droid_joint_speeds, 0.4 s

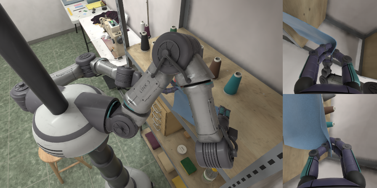R joints 156 23 -113 129 -94 105 38, 114 -443 194, 91 -18 -36, 34 -15 93, 0, tips 0 -1 96, 8 3 97, -8 0 97. L joints 84 -22 101 97 30 44 75, 178 -296 192, 14 -97 -20, 35 -14 93, 0, tips 0 3 97, 8 -2 97, -8 0 96. Torso joints 639. Camera -204 -333 613, 59 25 -77, 30 -95 -8

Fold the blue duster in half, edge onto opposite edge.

[-0.01, 0.10, 0.18, 0.03, 0.12, -0.08, -0.14, 1.00, 0.000, 0.000, 0.000, 0.000, 0.000, 0.000, 0.000, 0.000, 0.000, -0.09, 0.02, -0.10, -0.09, -0.09, -0.13, -0.03, 1.00, 0.000, 0.000, 0.000, 0.000, 0.000, 0.000, 0.000, 0.000, 0.000, 0.000]
